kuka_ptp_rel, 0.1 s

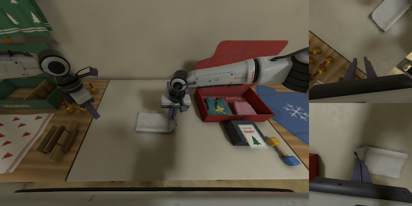R joints 96 23 -116 94 -86 66 -110, 458 -95 54, 0 0 -100, 1 100 0, 5. L joints 115 57 -123 111 99 -74 9, 425 286 142, 0 0 -100, -65 -76 0, 28. Torso joints 348. Base. Head 0 50. Camera 147 0 552, 64 0 -77, 0 -100 0

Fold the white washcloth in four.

R: PTP_REL {A1 0.45, A2 -1.24, A3 0.18, A4 -0.54, A5 0.40, A6 1.23, A7 0.54}
R: GRIP(0.0)
